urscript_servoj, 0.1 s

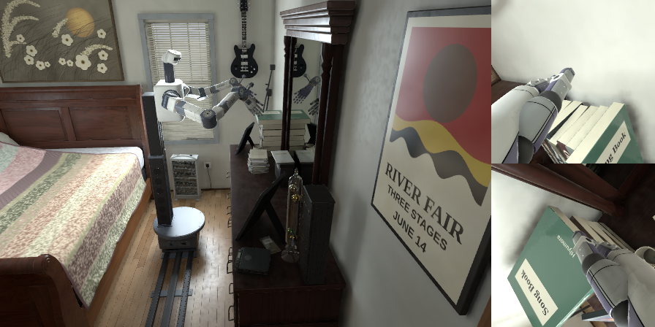R joints 72 40 -56 98 -111 62 -42, 665 -70 1323, 33 92 -21, 56 -37 -74, 29, tips 55 104 74, 26 141 101, 4 154 102, -18 145 98, -40 121 87. L joints 52 58 -31 80 94 -60 98, 685 351 1289, 42 -90 -10, -55 -35 76, 28, tips 55 -104 75, 26 -141 101, 4 -153 102, -17 -142 101, -40 -121 87. Torso joints 880. Base. Camera 417 -2321 1852, 7 91 -41, 100 -8 -1
servoj([1.2586, 0.6904, -0.9752, 1.7061, -1.9423, 1.0871, -0.7390]) # right
rq_move(179) # right
set_thumb([0.055, 0.104, 0.074]) # right
set_index([0.026, 0.141, 0.101]) # right
set_middle([0.004, 0.154, 0.102]) # right
set_ring([-0.018, 0.145, 0.098]) # right
set_little([-0.040, 0.121, 0.087]) # right
servoj([0.9059, 1.0054, -0.5377, 1.3952, 1.6359, -1.0450, 1.7030]) # left
rq_move(180) # left
set_thumb([0.055, -0.104, 0.075]) # left
set_index([0.026, -0.141, 0.101]) # left
set_middle([0.004, -0.153, 0.102]) # left
set_ring([-0.017, -0.142, 0.101]) # left
set_little([-0.040, -0.121, 0.087]) # left
set_torso([0.880])
set_base([0.000, 0.000, 0.0000])

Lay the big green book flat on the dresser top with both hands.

servoj([1.2557, 0.6926, -0.9749, 1.7080, -1.9425, 1.0842, -0.7398]) # right
rq_move(180) # right
set_thumb([0.056, 0.104, 0.074]) # right
set_index([0.027, 0.143, 0.097]) # right
set_middle([0.004, 0.153, 0.102]) # right
set_ring([-0.018, 0.144, 0.098]) # right
set_little([-0.040, 0.124, 0.083]) # right
servoj([1.0247, 0.9262, -0.6471, 1.3488, 1.5959, -1.0730, 1.7470]) # left
set_thumb([0.056, -0.104, 0.074]) # left
set_index([0.027, -0.144, 0.097]) # left
set_ring([-0.017, -0.145, 0.097]) # left
set_little([-0.041, -0.124, 0.084]) # left
set_torso([0.882])
set_base([0.000, 0.000, 0.0001])
